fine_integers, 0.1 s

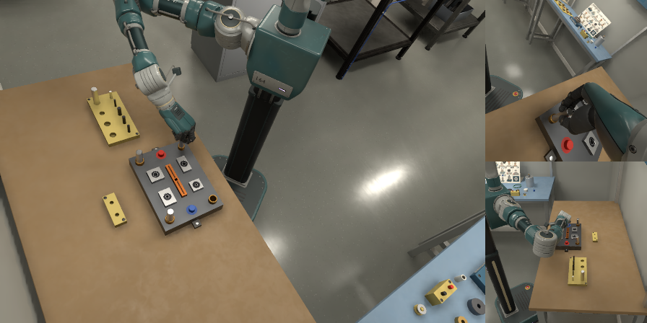R 318 -181 102, -1 2 -100, 11 99 2, 6, tips 15 37 124, 24 55 125, 6 61 125, -10 43 56, -22 42 51. Base. Camera 934 80 980, -58 -4 -81, -37 91 21
31848,-18102,10171,-1707,-31278,-338,629,1463,3657,12383,2388,5504,12455,595,6068,12465,-996,4323,5591,-2186,4165,5062,0,0,0

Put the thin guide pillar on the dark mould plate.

31835,-18038,9671,-1711,-31287,-339,0,1399,4871,11976,2314,5203,12350,568,5161,12014,-1014,4307,5576,-2129,4127,5091,0,1,4
